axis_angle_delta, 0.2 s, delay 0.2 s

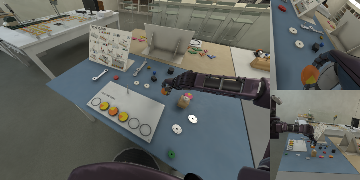R 509 -108 73, 0 0 -100, 94 34 0, 44, tips 13 10 104, 20 67 105, 5 68 105, -8 35 48, -18 34 44. Base. Camera 126 12 511, 62 12 -78, 19 -98 0

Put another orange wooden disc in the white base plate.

position: -4.3 1.6 0.6; rotation: 0.02 0.00 1.00 29.0; gripper: 3.0; thumb: 0.1 1.8 -0.3; index: -0.1 -0.9 -0.1; middle: 0.0 -1.0 -0.2; ring: 0.0 0.0 0.0; little: 0.0 0.0 0.0
